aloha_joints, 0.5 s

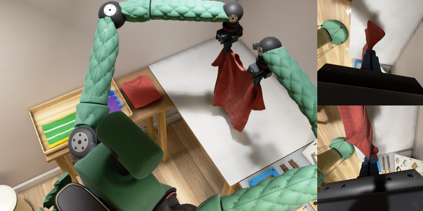R joints 121 37 -103 101 115 -88 -7, 746 -102 487, 2 5 -100, 94 -35 0, 3. L joints 122 31 -109 89 -61 87 -58, 823 105 485, -2 -5 -100, 94 -35 0, 3. Torso joints 699. Base. Camera -186 -426 1620, 41 40 -82, 67 -75 -4
[2.130, 0.545, -1.910, 1.556, -1.065, 1.523, -1.006, 0.02, 2.113, 0.640, -1.800, 1.771, 2.009, -1.539, -0.125, 0.03, 0.699, 0.000, 0.000, 0.000]

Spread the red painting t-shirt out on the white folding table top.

[2.130, 0.545, -1.910, 1.556, -1.065, 1.523, -1.007, 0.01, 2.113, 0.640, -1.800, 1.771, 2.009, -1.539, -0.125, 0.04, 0.699, 0.000, 0.000, 0.000]
